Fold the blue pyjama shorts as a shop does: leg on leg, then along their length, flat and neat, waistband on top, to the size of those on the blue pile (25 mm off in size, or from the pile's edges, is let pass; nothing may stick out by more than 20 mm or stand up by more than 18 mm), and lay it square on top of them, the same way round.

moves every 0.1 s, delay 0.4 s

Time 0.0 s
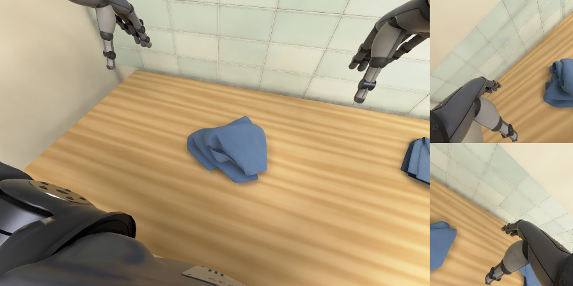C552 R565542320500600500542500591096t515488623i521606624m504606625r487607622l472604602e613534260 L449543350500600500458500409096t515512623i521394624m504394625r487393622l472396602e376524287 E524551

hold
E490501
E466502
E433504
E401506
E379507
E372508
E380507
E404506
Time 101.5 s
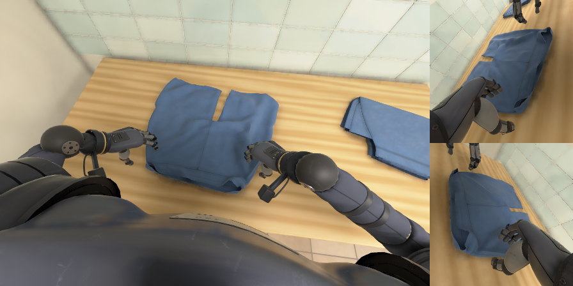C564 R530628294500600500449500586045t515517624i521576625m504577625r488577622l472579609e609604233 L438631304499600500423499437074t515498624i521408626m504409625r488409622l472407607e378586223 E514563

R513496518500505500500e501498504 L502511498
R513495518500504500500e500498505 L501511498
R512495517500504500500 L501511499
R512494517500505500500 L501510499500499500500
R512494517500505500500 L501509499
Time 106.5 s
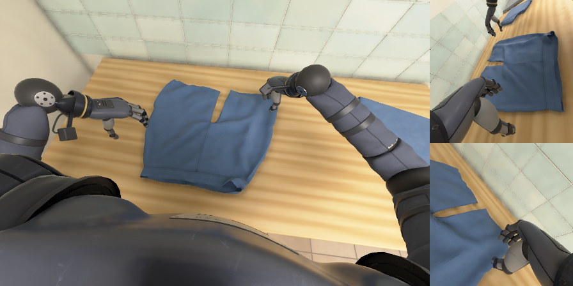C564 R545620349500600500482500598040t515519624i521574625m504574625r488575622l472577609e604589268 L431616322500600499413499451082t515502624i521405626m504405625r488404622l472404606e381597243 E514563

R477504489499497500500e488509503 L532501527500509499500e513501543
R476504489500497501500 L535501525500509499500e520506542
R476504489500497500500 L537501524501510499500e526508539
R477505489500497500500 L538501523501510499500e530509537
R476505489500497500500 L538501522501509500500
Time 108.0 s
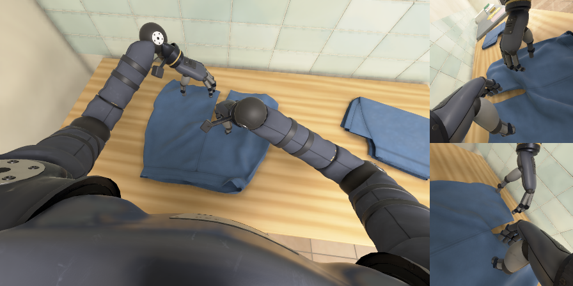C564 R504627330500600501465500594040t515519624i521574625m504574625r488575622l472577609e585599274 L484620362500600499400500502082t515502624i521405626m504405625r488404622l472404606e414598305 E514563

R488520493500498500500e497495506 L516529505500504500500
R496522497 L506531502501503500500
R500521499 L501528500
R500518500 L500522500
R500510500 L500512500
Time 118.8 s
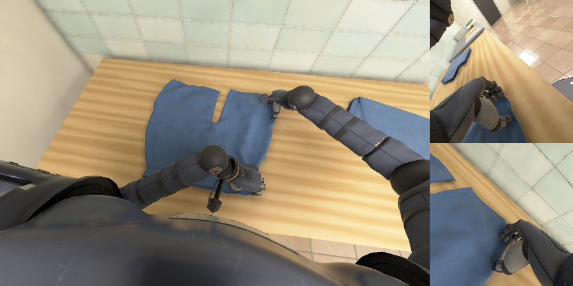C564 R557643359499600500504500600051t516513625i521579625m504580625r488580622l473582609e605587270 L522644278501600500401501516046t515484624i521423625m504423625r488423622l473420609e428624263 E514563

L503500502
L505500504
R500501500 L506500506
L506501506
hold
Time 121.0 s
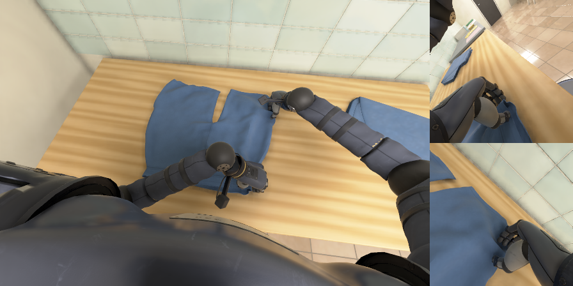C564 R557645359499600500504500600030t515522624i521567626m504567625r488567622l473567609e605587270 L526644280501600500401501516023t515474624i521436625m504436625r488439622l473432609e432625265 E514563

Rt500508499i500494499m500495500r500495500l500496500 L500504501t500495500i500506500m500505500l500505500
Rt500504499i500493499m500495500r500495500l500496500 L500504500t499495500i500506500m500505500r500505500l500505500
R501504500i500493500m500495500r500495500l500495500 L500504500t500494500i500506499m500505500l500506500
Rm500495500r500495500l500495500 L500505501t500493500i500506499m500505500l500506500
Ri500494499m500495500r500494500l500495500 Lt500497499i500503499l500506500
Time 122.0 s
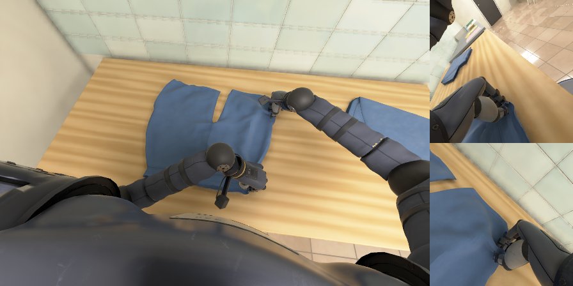C564 R557645359499600500504500600010t515528625i521552626m504553626r488552622l472553609e605587270 L527645280501600500401501516001t515466626i521449626m504450626r488452622l472448610e432625265 E514563

Rt505539482i497481490m501491495 L500504500
Rt504538482i496480490m501490495 L500504500
Ri497480489
Rm501489494
R501505500t505539481m503488495
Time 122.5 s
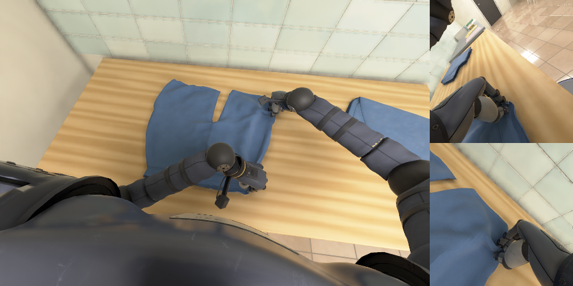C564 R557645359499600500504500600002t515532624i522547625m504549625r488548622l472549609e605587270 L527645280501600500401501516000t515465625i522450625m505451626r488453622l472451609e432625266 E514563

hold
hold
Rm501488493
R501504499
hold
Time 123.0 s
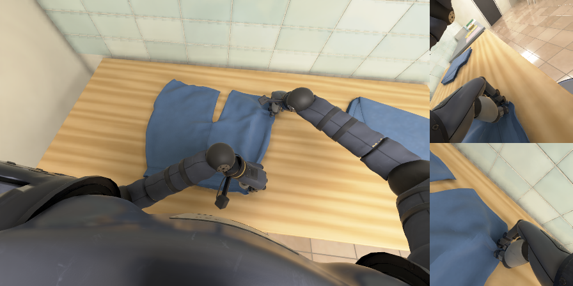C564 R557645359499600500504500600000t516534624i522548625m507549625r488547622l472549609e605587270 L527645280501600500401501516000t515464625i522450626m505451626r488453622l472451609e432625265 E514563

hold
hold
Rm503490494 L500503501
hold
hold
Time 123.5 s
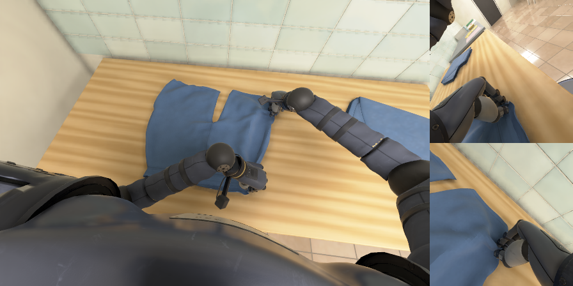C564 R557645359499600500504500600000t516535624i522549625m502547625r488547622l472549609e605587270 L527645280501600500401501516000t515464625i522450626m505451626r488453622l472451609e432625265 E514563

L500504500
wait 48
R501499500 L498499501
R500493500 L497494501
R499484500m503490495 L497489501500500501500
R499477500 L496484500
R498476500500500499500 L495482500
R497477500 L494482501m500512493
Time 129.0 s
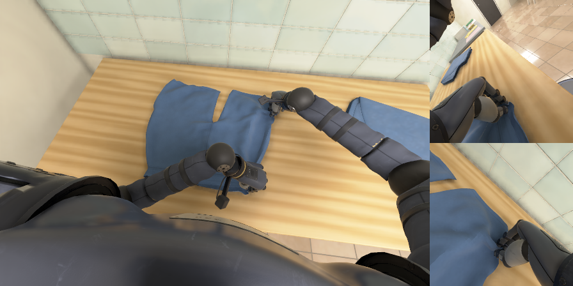C564 R557645359499600500504500600000t516536624i522549625m502546625r488547622l472549609e605587270 L526645280501600500401501516000t514463625i522450625m505450626r488453622l472451609e432624265 E514563

R496477501 L493484501
R496479500 L493486501
R496479501 L493486501
R495480501 L493487501
R493480501 L492488501
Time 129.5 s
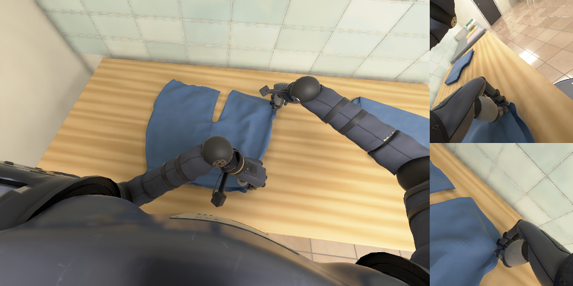C564 R556634359500600500504500600000t516536624i522549625m503546625r488547622l472549609e606583272 L524636280500600500401500516000t514463625i522450625m505450626r488453622l472451609e433624268 E514563

R491482501500499500500 L491488501
R489482502 L490489502
R487482503 L490489502
R485482503500499500500 L489489502500500501500
R484483503 L488490502e497499501
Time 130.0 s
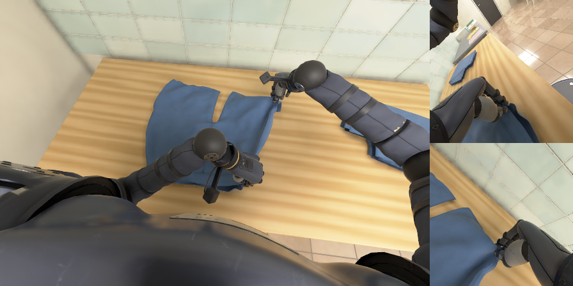C564 R553622359500600500504500600000t516536624i522549625m503546625r488547622l472549609e607578274 L519629281500600500401500516000t513463625i522451625m505449626r488453622l472451609e432623271 E514563

R483483503e488497512 L488491502
R482483504 L487491501
R480484504500499500500 L486492502
R479485504 L487493503
R483489503 L489495502
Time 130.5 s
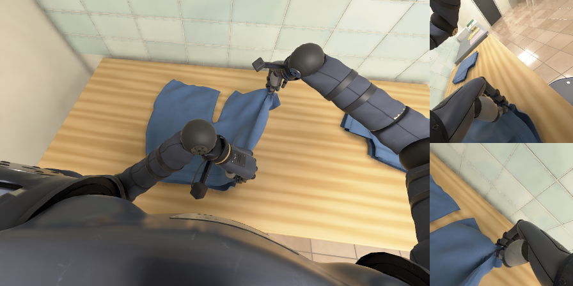C564 R546613361500600500502500600000t516536624i522549625m503546625r488547622l472549609e603575280 L513623282499600500401499516000t513462624i522451625m505449627r488453622l472451609e430622273 E514563

R488492503500499500500 L492496501
R494496501
hold
hold
L500500500
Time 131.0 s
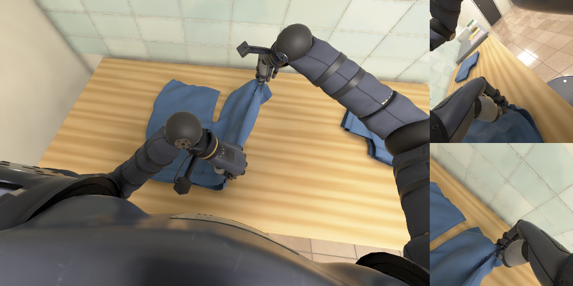C564 R535604363500600500502500600000t516536624i522549625m503546625r488547622l472549609e596572287 L507618283499600500401499516000t512462624i522451625m505448627r488453622l472451609e426621274 E514563

hold
hold
hold
hold
hold
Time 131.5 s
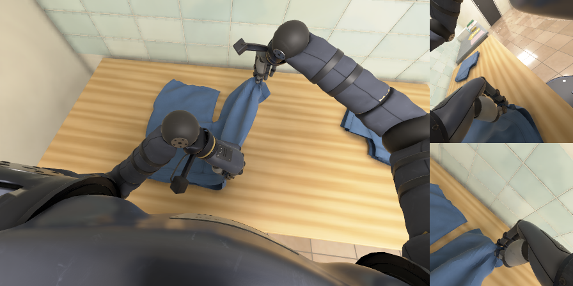C564 R534603363500600500501500600000t516536624i522549625m503546625r488547622l472549609e595571288 L505618283499600500401499517000t512462624i522451625m505448627r488453622l472451609e425621275 E514563

hold
hold
hold
hold
hold
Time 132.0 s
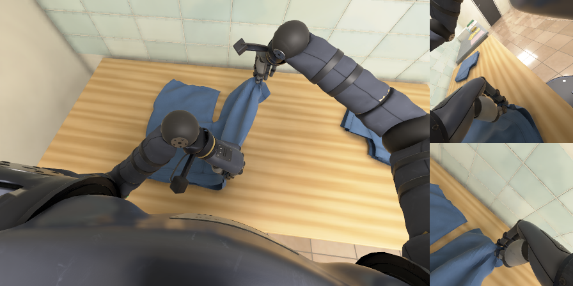C564 R534603363500600500501500600000t516536624i522549625m503546625r488547622l472549609e595571288 L505618283499600500401499517000t512461624i522451625m505448627r488453622l472451609e425621275 E514563

R501499500
R501499500500501500500 B500500502
R502500500 L501500500 B500500504
R502500499 L501500500500501500500 B500500505
R503500499 L502500499 B500500507
R505500498500501500500 L502500499500501500500 B500500508
R506500498 L503500499500501500500 B500500510
R508499498500502500500 L504500499500502500500 B500500511
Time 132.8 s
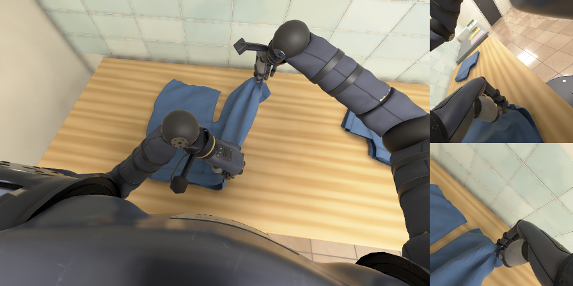C564 R534603363500600500502500600000t516536624i522549625m503546625r488547622l472549609e595571288 L506618283499600500401499517000t512461624i522451625m505448627r487453622l472451609e425621275 E514563

R509499497500502500500 L504500499500502500500 B500500513
R511500496500502500500 L505500499500502500500 B500500514
R512500496500503500500 L505499499500503500500 B500500515
R514500496500503500500 L506499498500503499500 B500500516
R515500495500503500500 L507500498500503499500 B500500517
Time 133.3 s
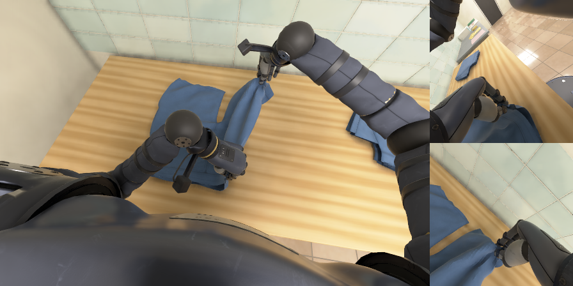C564 R537603362500600500503500600000t516536624i522549625m503546625r488547622l472549609e597571287 L507618283499600500402499519000t512462624i522451625m505448627r487453622l472451609e427621275 E514563

R515499494500503500500 L507500498500503500500 B500500518
R517499494500503500500 L507500498500503500500 B500500519
R518500493500504500500e510503489 L508500498500503500500 B500500520
R518500492500504500500 L508500497500504500500 B500500521
R519500492500504500500 L509500497500504500500 B500500522
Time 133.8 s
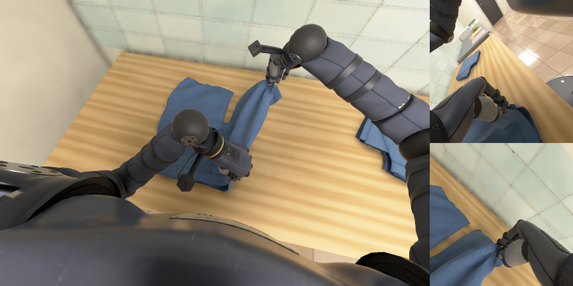C564 R544603360500600500508500600000t516536624i522549625m503546625r488547622l472549609e602571283 L510618282500600500403500524000t512461624i522451625m505448627r487453622l472451609e430621277 E514563

R520499492500504500500 L509499497500504500500 B500500523
R521499491500504500500 L509499496500504500500 B500500523
R521500489500505500500 L510500496500505500500 B500500523
R521500488499505500500 L510500496500505500500 B500500523
R522500489499504500500 L509500496500505500500e512501501 B500500524
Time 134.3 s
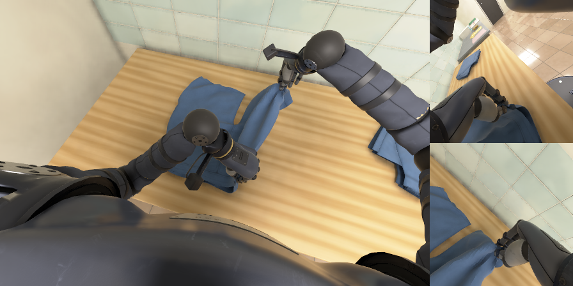C564 R554604356500600500516500599000t516536624i522549625m503546625r488547622l472549609e608572276 L515619281500600500405500531000t512462624i522451625m505448627r487453622l472451609e434621279 E514563

R521500489500504500500 L509500495500505500500 B500500524
R521499487500505500500 L510500495500504500500 B500500524
R522499487500505500500 L510499495500504500500 B500500524
R521500487500505500500 L510499495500505500500 B500500524
R521500486500505500500 L510499494500505500500 B500500524
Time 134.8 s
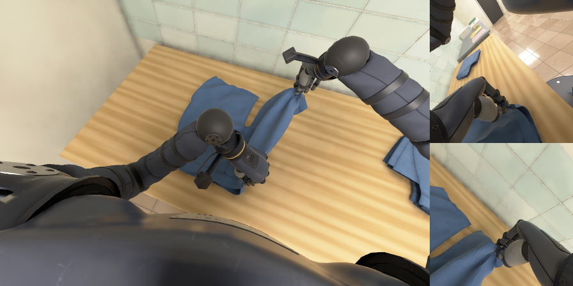C564 R566604350500600500524500597000t516536624i522549625m503546625r488547622l472549609e616571268 L520618279499600500408499539000t512461624i522451625m505447627r487453622l472451609e441621281 E514563

R521500486500505500500 L509500494500505499500 B500500523
R520499486500505500500 L509500494500505499500 B500500522
R519499485500505500500 L509500495500504500500 B500500522
R519500485499504500500 L509500495500504500500 B500500522
R518500486499504500500 L508499494500505500500 B500500521
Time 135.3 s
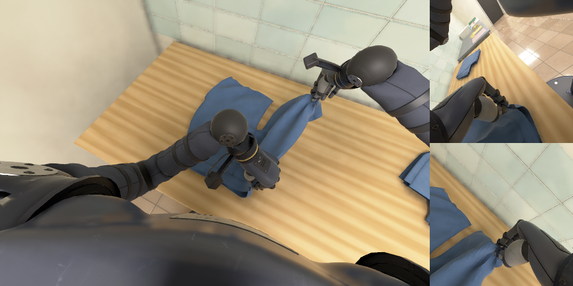C564 R578604342500600500533500594000t516536624i522549625m503546625r488547622l472549609e623569258 L526618276499600500412499548000t511461624i522451625m505447627r487452622l472451609e447620283 E514563

R517499486500504500500 L508499494500505500500 B500500519
R516500486500504500500 L508500494500504500500 B500500518
R515500486500504500500 L507500494500504500500 B500500518
R515499487500504500500 L506500495500504500500 B500500517
R514499488500504500500 L506500495500503500500 B500500515
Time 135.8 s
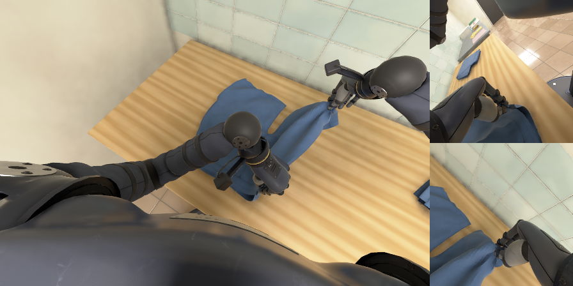C564 R588604335500600500541500591000t516536624i522549625m503546625r488547622l472549609e628567249 L530618274500600500416500554000t511461624i522451625m505447627r487452622l472451609e451619283 E514563

R512500488500503500500 L506500495500503500500 B500500514
R511500488500503500500 L505499495500503500500 B500500513
R511500489500503500500 L505499496500503500500 B500500512
R510499490500503500500 L504500496500503500500 B500500510
R508499492 L504500496 B500500508
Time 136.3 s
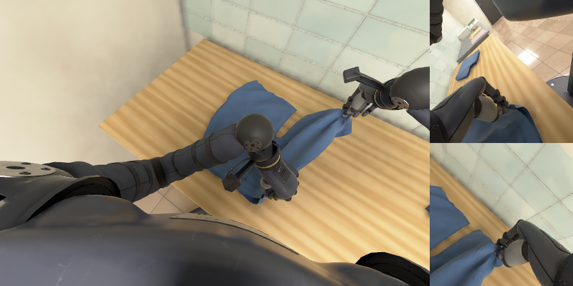C564 R598603327500600500548500587000t516536624i522549625m503546625r488547622l472549609e631564238 L535618270499600500421499561000t511461624i522452625m505447627r487452622l472451609e457618284 E514563

R507500492499502500500 L503500497500502500500 B500500507
R506500493 L503500497 B500500506
R505500495500501499500 L502500498500501499500 B500500504
R504499496500501499500 L502500498500501499500 B500500502
R503499496500501500500 L501500498500501500500
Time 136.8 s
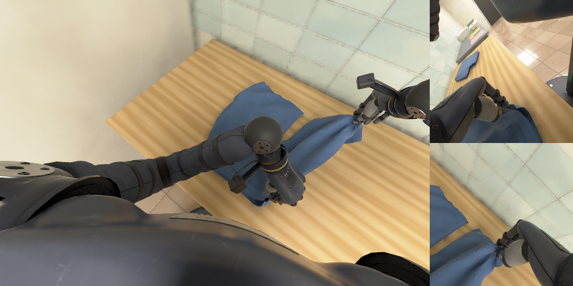C564 R603603321500600500553500585000t516536624i522549625m503546625r488547622l472549609e633561231 L537618268499600500424499565000t511461624i522452625m505447627r487452622l472451609e460617285 E514563

R502499497 L501499499
R502500498500501500500
R501500499 L500500500
hold
L499500500500501500500
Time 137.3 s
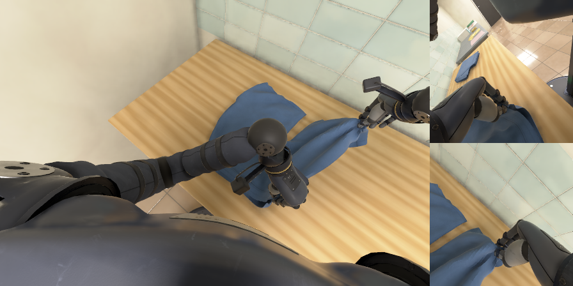C564 R606603319501600499555500584000t516536624i522549625m503546625r488547622l472549609e634559228 L539618267500600500426500567000t512461624i522452625m505448627r487452622l472451609e461617284 E514563

hold
L500500500
hold
hold
hold
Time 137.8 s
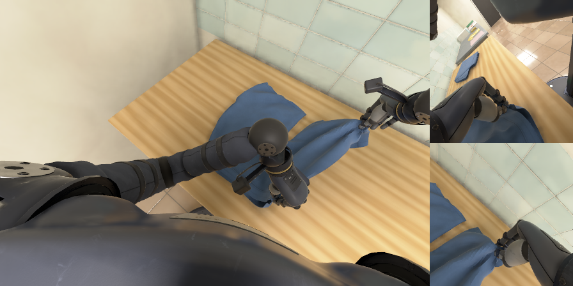C564 R606604318500600499556500583000t516536624i522549625m503546625r488547622l472549609e634559227 L539618267500600500426500568000t512461624i522452625m505448627r487452622l472451609e461617285 E514563

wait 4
E486498
E459496
E429492
E412491
E417491
E442494
hold
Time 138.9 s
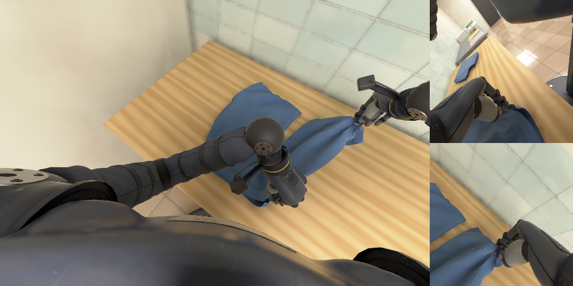C563 R601604324500600499550500586000t516536624i522549625m503546625r488547622l472549609e634559235 L537618269500600500423499564000t512461624i522452625m505448627r487452622l472451609e458617282 E511563

hold
hold
hold
hold
hold
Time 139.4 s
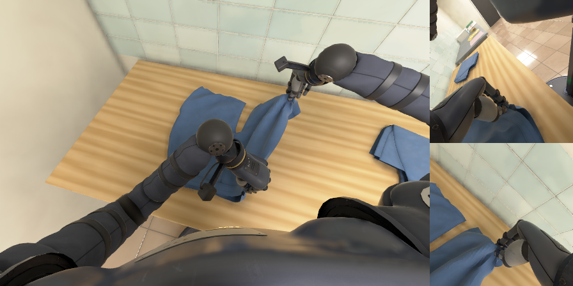C561 R560605355501600500515500599000t516536624i522549625m503546625r488547622l472549609e623560284 L520619280499600500405499531000t512461624i522452625m505448627r487452622l472451609e442618264 E489560

R495497501 L496498501e495498504
R488494503 L491495502e488496508
R481491506500499500500 L485493504e482493511
R477490508 L482492505e477490513
R475490508500499500500 L481492505500499500500e474488514
R475492507500499500500 L481492505e473488513
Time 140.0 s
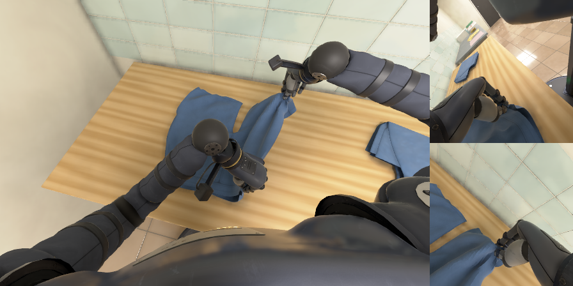C561 R556604356500600500514500599000t516536624i522549625m503546625r488547622l472549609e621560287 L518619281499600500405499530000t512461624i522452625m505448627r487452622l472451609e440618264 E489560

R476493507500499500500 L481493505e473487511
R476494507501499500500 L481495505e472486509
R476495507501499500500 L481496505e473486507
R476496507500499500500 L482496505499499500500e477490503
R476497508500499500500 L482497505e482495498
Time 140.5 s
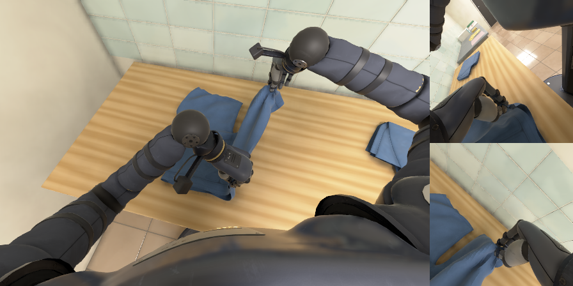C561 R544599360500600499512501599000t516536624i522549625m503546625r488547622l472549609e613564298 L508614283499600501404499529000t512461624i522452625m505448627r487452622l472451609e428612270 E489560

R476498507500498500500 L482498505
R477498507 L482499505500500500500
R477499507501499501500 L482499505
R476501507501499501500 L482500504
R476502507500498500500 L482502504
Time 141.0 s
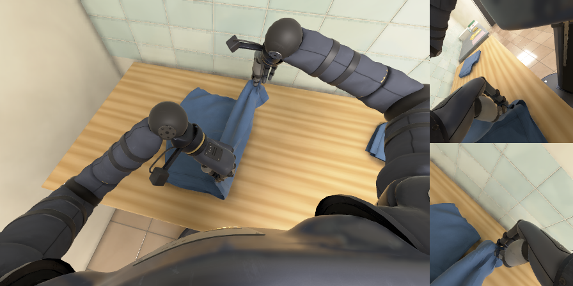C561 R530597364501600500510500599000t516536624i522549625m503546625r488547622l472549609e602567308 L498612286500600500404500528000t512461624i522451625m505448627r487452622l472451609e415606273 E489560

R477503506 L482503505
R477505506500499500500 L483503505
R477507507501498500500 L483505505
R477509507 L483506505
R477510507500499501500 L483506505
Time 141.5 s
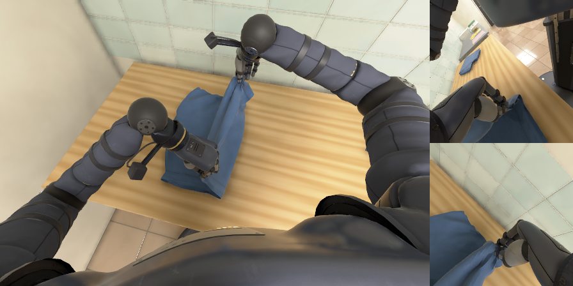C561 R517597368500600500507500600000t516536624i522549625m503546625r488547622l472549609e590568315 L488613289500600500404500528000t512461624i522451625m505448627r487452622l472451609e406605270 E489560

R477511507500498501500 L482507505
R477512506 L482508504
R478513506500499500500 L484508504
R482511505500499500500 L487507503
R487508503501499500500 L491506503
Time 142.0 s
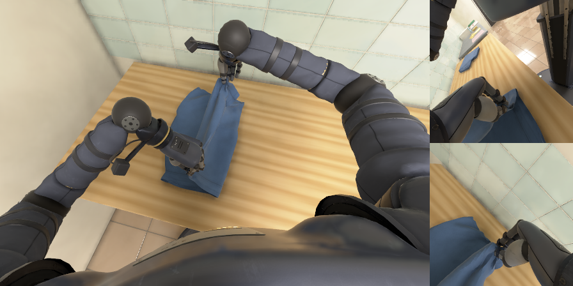C561 R504602372500600500505500600000t516536624i522549625m503546625r488547622l472549609e579570319 L479616292500600500404500528000t512461624i522451625m505448627r487452622l472451609e399603265 E489560

R494504502 L496503501
L499500500
hold
hold
hold
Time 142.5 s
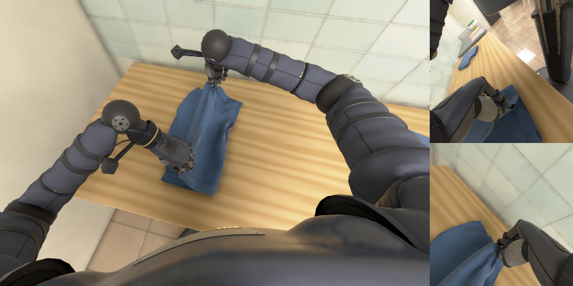C561 R495608375500600500502500600000t516536624i522549625m503546625r488547622l472549609e570572322 L472620294500600500404500528000t512461624i522451625m505448627r487452622l472451609e394602260 E489560

hold
R500500499
hold
R499501500 L499501500500500499500
R495504502 L496503501500500498500
R490507503499499500500e490506500 L492506502499500497500
R487511503 L489509503499499495500
R485514504500499500500 L487510503499499494500
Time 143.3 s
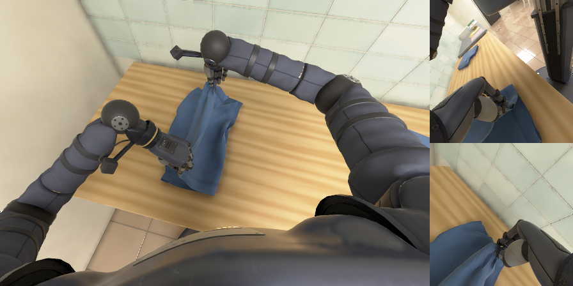C561 R495608375500600501502499600000t516536624i522549625m503546625r488547622l472549609e570572322 L471620294500600500404500528000t512461624i522451625m505448627r487452622l472451609e393602259 E489560

R486514504501499500500 L487511503498500494500
R486514504 L488511504498500494500
R487515504500499500500 L489511503499500494500
R487515504 L490511503499500494500
R487515503500499500500 L490511503499500494500
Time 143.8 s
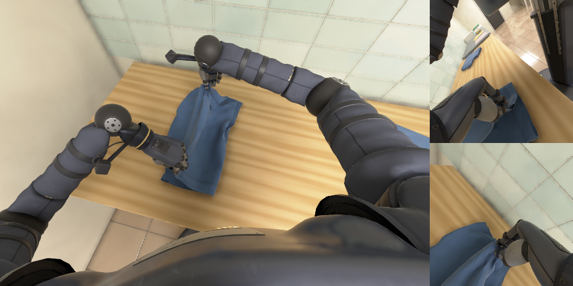C561 R489613377500600499501501600000t516536624i522549625m503546625r488547622l472549609e564575322 L467623295507600498404507527000t512461624i522451625m505448627r487452622l472451609e390603253 E489560

R488516503 L490511502498500495500
R489517503500499500500e489499501 L491511502498500495500
R490517503e491497501 L492512502499500494500
R491516503 L492512502499500494500
R491517502 L492512502498500494500
